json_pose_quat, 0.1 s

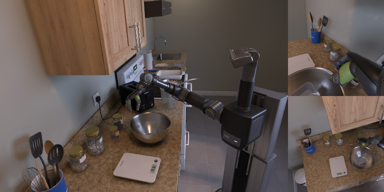R 478 -437 213, 16 41 -90, 92 -38 -1, 27, tips 16 28 114, 24 70 114, 6 72 114, -11 73 111, -27 72 99. Camera 929 481 756, -46 -79 -41, -85 53 -7
{"arm": {"position": [0.478, -0.437, 0.213], "rotation": [0.130, -0.810, -0.540, -0.188], "gripper": 0.027, "thumb": [0.016, 0.028, 0.114], "index": [0.024, 0.070, 0.114], "middle": [0.006, 0.072, 0.114], "ring": [-0.011, 0.073, 0.111], "little": [-0.027, 0.072, 0.099]}}

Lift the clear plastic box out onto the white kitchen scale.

{"arm": {"position": [0.461, -0.407, 0.177], "rotation": [0.139, -0.848, -0.473, -0.195], "thumb": [0.016, 0.028, 0.113], "index": [0.025, 0.071, 0.114], "little": [-0.027, 0.073, 0.099]}}
